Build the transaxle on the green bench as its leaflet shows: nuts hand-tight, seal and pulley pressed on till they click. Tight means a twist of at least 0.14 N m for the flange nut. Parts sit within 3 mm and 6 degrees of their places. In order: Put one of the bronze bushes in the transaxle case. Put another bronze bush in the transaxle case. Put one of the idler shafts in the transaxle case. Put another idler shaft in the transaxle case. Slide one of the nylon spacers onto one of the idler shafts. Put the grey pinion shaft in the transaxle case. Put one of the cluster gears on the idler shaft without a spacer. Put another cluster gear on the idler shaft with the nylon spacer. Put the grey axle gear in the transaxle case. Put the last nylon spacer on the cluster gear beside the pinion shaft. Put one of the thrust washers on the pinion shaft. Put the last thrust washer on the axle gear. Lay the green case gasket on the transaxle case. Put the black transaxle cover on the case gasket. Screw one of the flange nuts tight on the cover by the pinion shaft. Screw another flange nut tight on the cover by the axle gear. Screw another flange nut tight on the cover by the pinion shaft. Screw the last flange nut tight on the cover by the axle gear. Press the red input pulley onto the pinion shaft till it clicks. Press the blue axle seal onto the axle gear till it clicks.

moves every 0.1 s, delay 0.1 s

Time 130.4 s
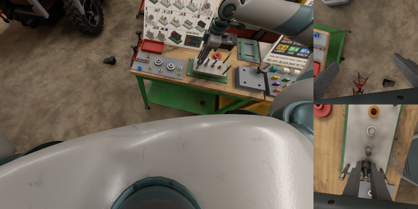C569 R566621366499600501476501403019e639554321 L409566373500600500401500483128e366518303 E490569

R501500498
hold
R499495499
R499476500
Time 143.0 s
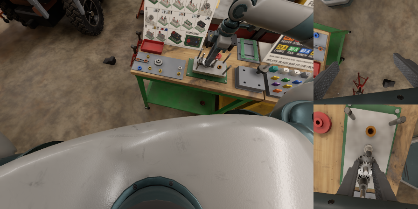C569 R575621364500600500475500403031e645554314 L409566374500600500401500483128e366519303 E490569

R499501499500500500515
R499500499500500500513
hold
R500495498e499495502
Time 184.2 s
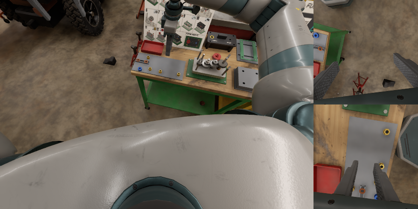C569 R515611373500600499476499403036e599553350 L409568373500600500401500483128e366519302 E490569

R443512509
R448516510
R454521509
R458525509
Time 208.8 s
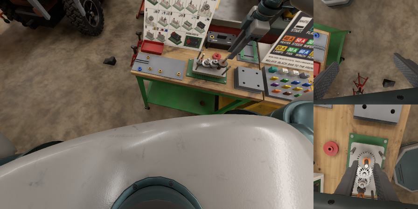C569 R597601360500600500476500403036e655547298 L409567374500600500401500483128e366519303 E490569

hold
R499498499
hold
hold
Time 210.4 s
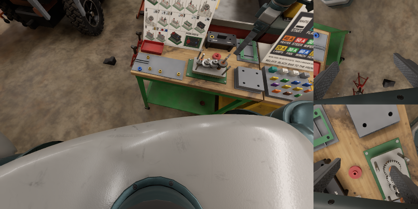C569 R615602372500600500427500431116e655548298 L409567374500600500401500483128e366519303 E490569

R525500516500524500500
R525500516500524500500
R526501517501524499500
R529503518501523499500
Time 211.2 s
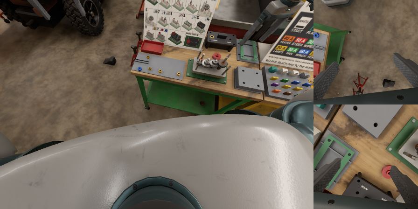C569 R634605384499600499402499478116e653549301 L409567374500600500401500483128e365519303 E490569

R534507524501522499500
R534508525501522499500
R533508525501522499500
R534509524501521499500
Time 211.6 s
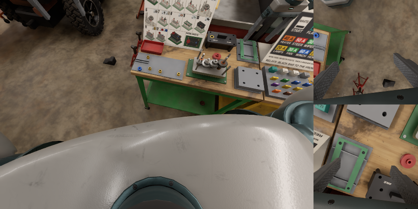C569 R645608392500600499400500503116e650549307 L409567374500600500401500483128e365519303 E490569

R533511524501520499500
R532521526501515499500
R530530528
R521533522
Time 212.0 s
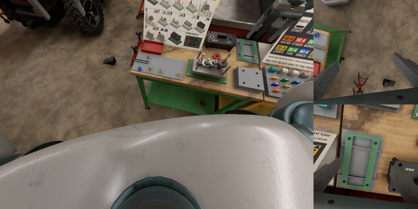C569 R657614402499600500403499524116e642551318 L409567373500600500401500483128e365519303 E490569

R512530513
R505525505
R502520501
R500513500
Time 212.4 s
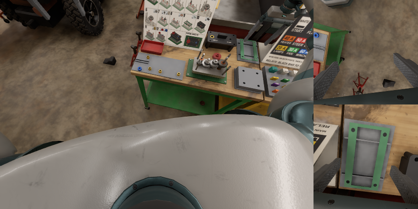C569 R661624405500600500403500525116e637555323 L409567373500600500401500483128e365519302 E490569

hold
hold
hold
hold
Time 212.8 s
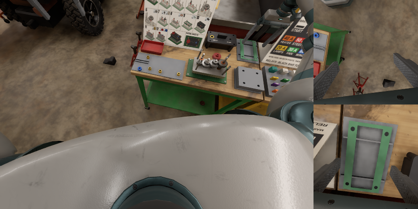C569 R661626406500600500403500525116e637556324 L409567373500600500401500483128e365519302 E490569

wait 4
R499498498
hold
hold
R499511497
R500522497
R500526497
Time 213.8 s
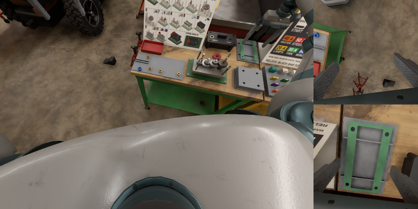C569 R661629406500600500403500525116e637557323 L409567373500600500401500483128e365519303 E490569

R499520498
R499514498
R499510498
R499506498
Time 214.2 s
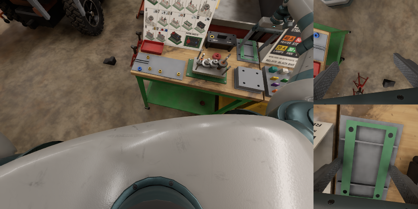C569 R661635405500600500403500525116e636560323 L409567373500600500401500483128e365519302 E490569

hold
hold
hold
R499498499500500500460
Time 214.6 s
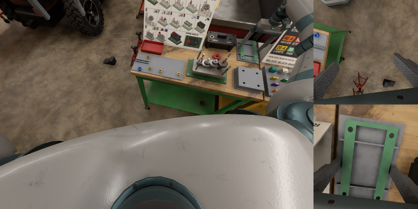C569 R661636405500600500403500525116e636561323 L409567373500600500401500483128e365519302 E490569

R499498499500500500460
R499498499500500500490
R499499498500500500490
R499499498500500500490
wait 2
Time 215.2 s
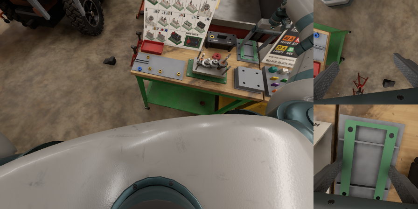C569 R661636405500600500403500525107e636561324 L409567373500600500401500483128e365519302 E490569

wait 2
R499494499e496495504
R499489499
R498481499
R498475498
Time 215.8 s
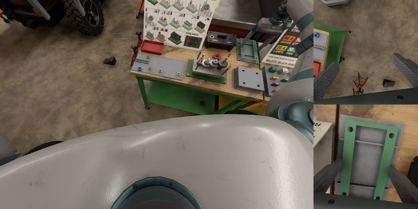C569 R661634406500600500403500525107e636559324 L409567373500600500401500483128e365519302 E490569

R498472498
R498473498
R498480498
hold
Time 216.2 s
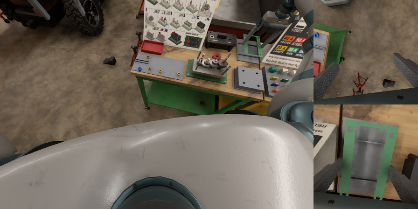C569 R661627405500600500403500525107e637556323 L409567373500600500401500483128e365519302 E490569

hold
hold
hold
R495485495
R491471491
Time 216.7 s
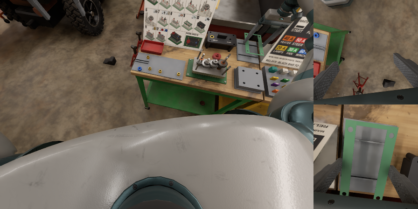C569 R660625405500600500403500525107e637555323 L409567373500600500401500483128e365519302 E490569

R489459487
R487456484500499500500
R479459478500492501500
R470464471500485501500
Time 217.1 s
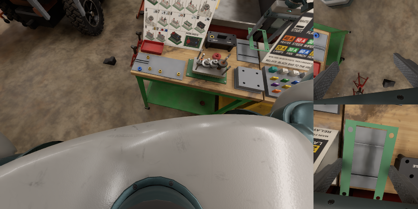C569 R657613402501600500403501524107e642552318 L409567373500600500401500483128e365519303 E490569

R463468465499480501500e522489470
R460471463499477501500
R460478467499476501500
R461487472499475501500
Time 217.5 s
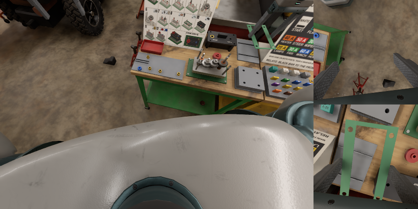C569 R646602392501600501400501503107e649547308 L409566373500600500401500483128e365518303 E490569

R461494477499474501500
R460497480499474501500
R461498480499474501500
R461497480500474500500
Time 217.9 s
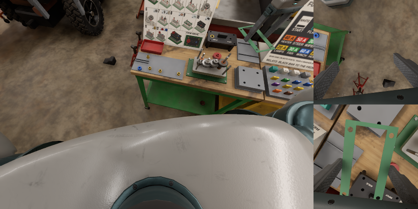C569 R632600384500600500404500471107e653547302 L409566374500600500401500483128e366518303 E490569

R462497479500474500500
R462497480500474500500
R463498480499474501500
R464498480499474501500
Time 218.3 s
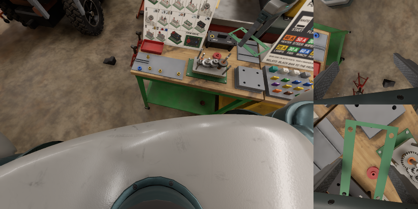C569 R621600379501600501415501447107e654547301 L409566374500600500401500483128e366518303 E490569

R464498480499474501500
R463498480500475500500
R462498480500475500500e497498506
R461498481500474500500
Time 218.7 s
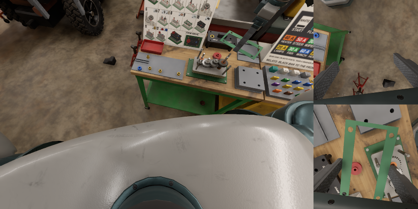C569 R610600372500600500434500425107e654547301 L409566374500600500401500483128e366518303 E490569

R461497481499474501500
R462498481499475501500
R462499483500479501500
R462500486500483500500
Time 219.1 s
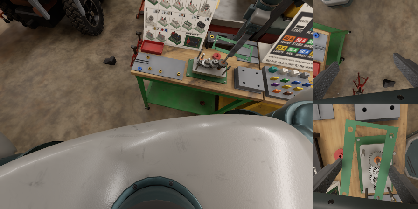C569 R597600367500600500458500409107e653547303 L409567374500600500401500483128e366519303 E490569

R462502488500486500500
R463503489500488500500
R471508491
R481513494
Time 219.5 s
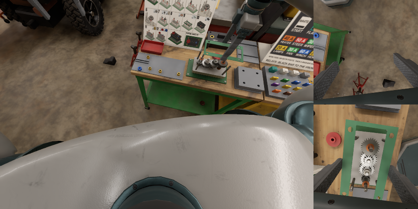C569 R585601363500600500473500404107e650548308 L409567374500600500401500483128e366519303 E490569

R490516497
R496515498
R498513499
R499511499
